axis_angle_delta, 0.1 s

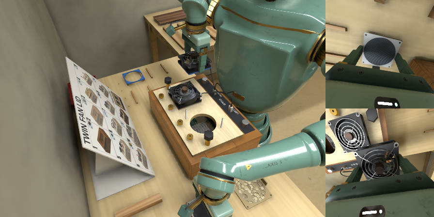R 318 -120 205, 0 0 -100, -33 -95 0, 91. L 631 219 23, 0 0 -100, -35 -94 0, 91. Base. Camera 843 323 660, -44 -55 -71, -74 67 -6

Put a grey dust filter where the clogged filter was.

right position: 0.0 0.0 0.0; rotation: -0.31 -0.93 0.17 0.1; gripper: 8.1
left position: 0.1 0.0 1.3; gripper: 8.1
base: 0.0 0.0 0.0
